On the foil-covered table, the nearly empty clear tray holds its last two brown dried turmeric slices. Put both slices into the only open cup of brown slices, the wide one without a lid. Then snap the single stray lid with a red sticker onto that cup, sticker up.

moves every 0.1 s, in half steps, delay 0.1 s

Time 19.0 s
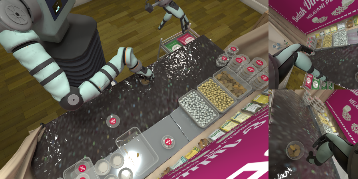C561 R516680360501600500597500476008t514525590i515554592m506536561e441633311 L540615382500600500402500519081t513510603i518411604m503411605e494608447

R486486396500494500500
R486486396500494500500
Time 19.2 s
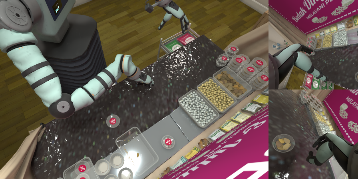C561 R514678348501600501598499479008t514524590i515554592m506536562e436628302 L540615382500600500402500519081t513510603i518411604m503411605e494608447

R486486396500496500500
R485486398503496499500
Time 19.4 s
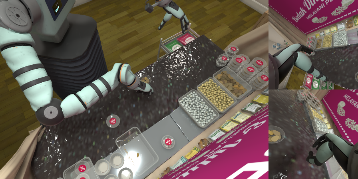C561 R513677336501600501598499481008t514524590i515554592m506536562e431623295 L540615382500600500402500519081t513510603i518411604m503411605e494608448

R486486396501494498500
R488488397500494500500
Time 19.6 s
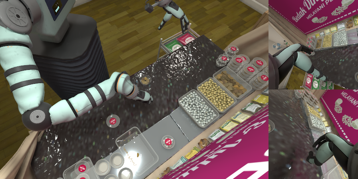C561 R511676325501600502598499483008t514524590i515554592m506536562e425617289 L540615382500600500402500519081t513510603i518411604m503411605e494608448

R486490396500496500500
R485490398501496498500
